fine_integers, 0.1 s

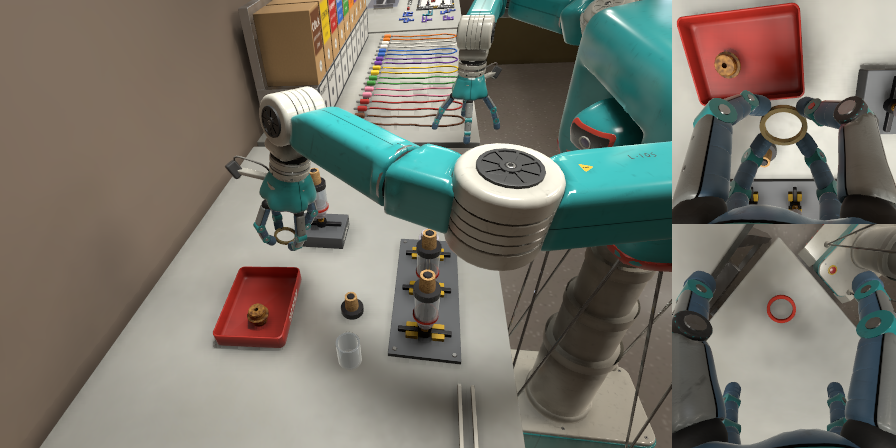R 307 -270 96, 0 0 -100, 4 100 0, 126, tips 0 -73 123, 72 0 123, 0 72 123, -72 0 123. L 635 204 136, 23 1 -97, 65 -75 15, 34, tips 0 23 123, 24 0 123, 0 -25 123, -24 0 123. Base. Camera 425 689 564, 19 -76 -63, -98 -16 -10
30699,-27013,9554,560,31378,46,12610,0,-7256,12322,7239,0,12327,0,7239,12327,-7239,0,12328,63526,20360,13648,28474,10812,3360,3417,0,2291,12264,2363,0,12332,0,-2465,12279,-2410,0,12258,0,0,0

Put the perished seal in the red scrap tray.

30702,-27010,9549,560,31383,49,12610,0,-7253,12323,7235,0,12329,0,7235,12329,-7235,0,12329,67027,21961,12572,28356,10771,3567,1973,0,1827,12084,1538,0,12027,0,-1757,12026,-1671,0,11986,26,2,-2
